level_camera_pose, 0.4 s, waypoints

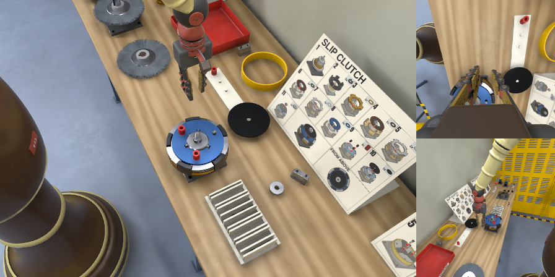R -43 806 688, 0 100 0, 89 0 45, 30. Base. Camera 962, 0 84 54, 100 0 0
R489701422500600500589500545030 B500500500

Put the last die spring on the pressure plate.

R497708449500600500589500545035
